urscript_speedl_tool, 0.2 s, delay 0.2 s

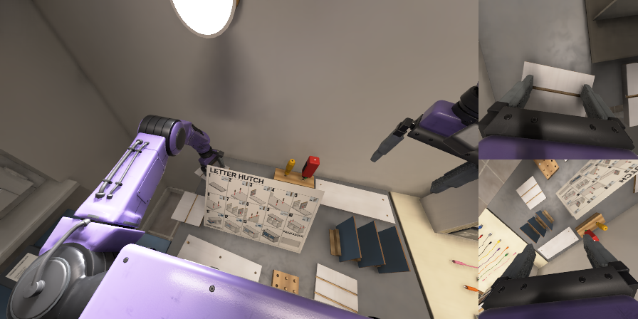R 333 261 181, 0 100 0, -72 0 69, 94. L -124 719 480, 28 94 -20, -56 -1 -83, 94. Base. Head 14 52. Camera 749, 0 79 62, 100 0 0

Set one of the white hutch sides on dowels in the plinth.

speedl(in_tool([0.000, 0.000, 0.000, 0.00, 0.00, 0.00]), a=5) # right
rq_move(0) # right
speedl(in_tool([-0.015, 0.009, -0.006, 0.15, -0.04, -0.41]), a=5) # left
rq_move(0) # left
set_base([0.000, 0.000, 0.00])
set_head([0.00, 0.00])
